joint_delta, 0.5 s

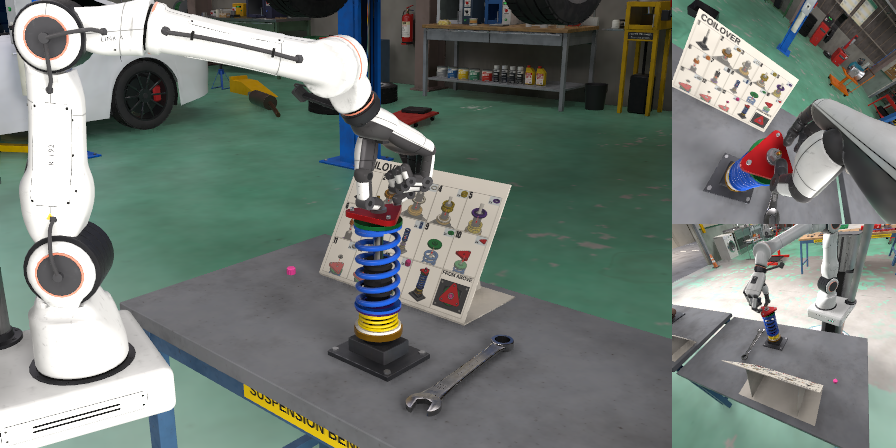R joints 26 -3 106 12 57 -62, 576 -149 1009, -1 0 -100, 99 15 -1, 13, tips 24 41 155, 25 89 156, 9 61 105, -14 57 94, -31 55 85. Torso joints 380. Camera -114 -1214 1391, 46 83 -31, 87 -49 -2

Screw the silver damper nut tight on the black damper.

R478490510502499495489t502504498i500501501m500500500r500500500l501500499
